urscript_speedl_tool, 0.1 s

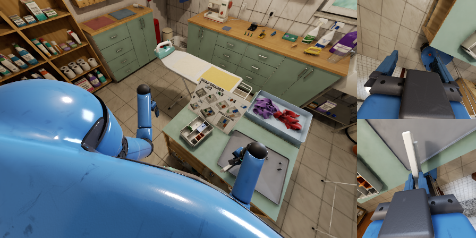R 342 741 150, 0 100 -1, 52 -1 -86, 14. L -199 723 491, 0 100 0, 89 0 -45, 94. Base. Camera 905, 0 86 52, 100 0 0

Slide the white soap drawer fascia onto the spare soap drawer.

speedl(in_tool([-0.041, -0.076, -0.002, 0.01, -0.03, -0.70]), a=5) # right
rq_move(255) # right
speedl(in_tool([0.000, 0.000, 0.000, 0.00, 0.00, 0.00]), a=5) # left
rq_move(0) # left
set_base([0.000, 0.000, 0.00])
